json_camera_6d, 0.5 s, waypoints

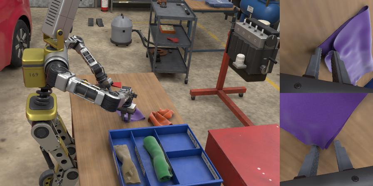R -83 161 1968, -3 80 60, 93 24 -29, 30. L -195 25 2184, 43 87 25, 83 -26 -50, 21. Base. Camera 1130, 7 -87 -49
{"right": {"position": [-0.083, 0.161, 1.968], "rotation": [0.375, -0.551, 0.746, 0.927, 0.245, -0.285], "gripper": 0.030}, "left": {"position": [-0.195, 0.025, 2.184], "rotation": [0.368, -0.423, 0.828, 0.826, -0.260, -0.500], "gripper": 0.021}, "base": [0.000, 0.000, 0.000]}

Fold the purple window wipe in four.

{"right": {"position": [-0.087, 0.151, 1.945], "rotation": [0.375, -0.551, 0.745, 0.927, 0.244, -0.286], "gripper": 0.032}, "left": {"position": [-0.205, 0.006, 2.179], "rotation": [0.369, -0.430, 0.824, 0.822, -0.262, -0.505], "gripper": 0.024}, "base": [0.000, 0.000, 0.000]}
